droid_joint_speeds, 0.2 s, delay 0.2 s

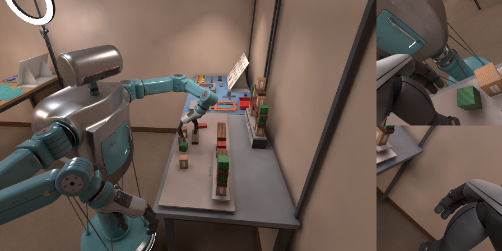R joints 113 90 -87 125 83 -68 25, 454 -370 203, 1 0 -100, 98 21 1, 53, tips 15 13 124, 21 81 125, 4 81 125. L joints 97 51 -86 96 123 -100 -103, 420 241 116, 0 -1 -100, 88 48 0, 54, tips 15 -12 125, 21 -81 125, 4 -81 125. Torso joints 228. Base. Camera 698 -674 729, -25 82 -51, 96 28 -3

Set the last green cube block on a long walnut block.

[0.00, 0.00, 0.00, -0.01, 0.00, 0.00, 0.00, 0.45, 0.000, 0.000, 0.000, 0.000, 0.000, 0.000, 0.000, 0.000, 0.000, -0.10, -0.09, -0.03, 0.23, -0.24, -0.20, -0.47, 0.43, 0.000, 0.000, 0.000, 0.000, 0.000, 0.000, 0.000, 0.000, 0.000, -0.001, 0.000, 0.000, 0.00]
